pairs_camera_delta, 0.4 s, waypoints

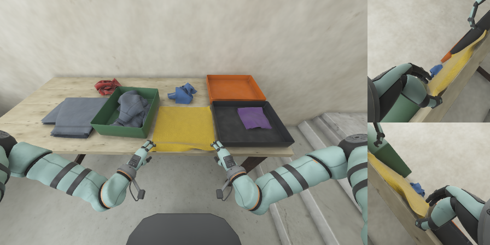R 133 126 528, -19 0 98, -22 -98 -4, 44, tips 13 10 104, 18 67 105, 3 67 105. L -139 126 528, 24 1 97, -28 96 6, 45, tips 13 -10 104, 18 -67 105, 3 -68 105. Base. Head 0 40. Camera 1321, 0 -64 -77

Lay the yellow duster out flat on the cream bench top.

R: position x=+0 y=+0 z=-2 rotation rx=+0.9 ry=-0.1 rz=+0.4 grip=-1 thumb thumb_x=+0 thumb_y=+1 thumb_z=+0 index index_x=+0 index_y=+0 index_z=+0 | L: position x=+1 y=+1 z=-2 rotation rx=+0.6 ry=+0.4 rz=-0.3 grip=-1 thumb thumb_x=+0 thumb_y=-1 thumb_z=+0 index index_x=+0 index_y=+0 index_z=+0 middle middle_x=+0 middle_y=+0 middle_z=+0
